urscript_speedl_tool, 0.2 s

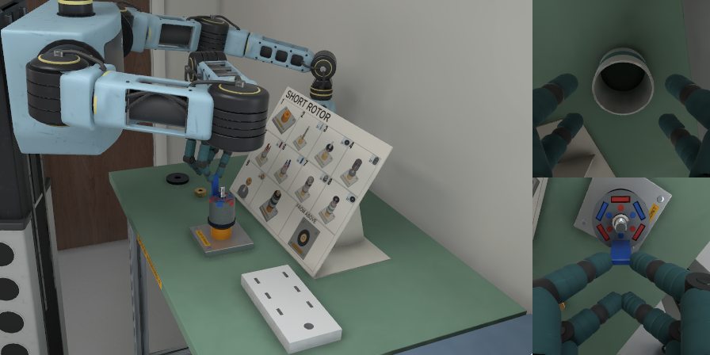R -95 523 1140, 2 100 -1, -60 0 -80, 11, tips 19 -14 130, 19 14 131, -19 6 128, -19 -6 128. L 170 598 1517, 0 100 0, 100 0 10, 66, tips 19 42 131, 19 -41 131, -19 -41 131, -19 41 131. Base. Camera 677, 2 42 91, 100 -5 0

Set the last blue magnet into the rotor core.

speedl(in_tool([-0.002, 0.000, 0.052, 0.00, 0.00, 0.00]), a=5) # right
rq_move(255) # right
set_thumb([0.000, 0.000, 0.000]) # right
set_index([0.000, 0.000, 0.000]) # right
set_middle([0.000, 0.000, 0.000]) # right
set_ring([0.000, 0.000, 0.000]) # right
speedl(in_tool([0.000, 0.000, 0.000, 0.00, 0.00, 0.00]), a=5) # left
rq_move(104) # left
set_thumb([0.000, 0.000, 0.000]) # left
set_index([0.000, 0.000, 0.000]) # left
set_middle([0.000, 0.000, 0.000]) # left
set_ring([0.000, 0.000, 0.000]) # left
set_base([0.000, 0.000, 0.00])
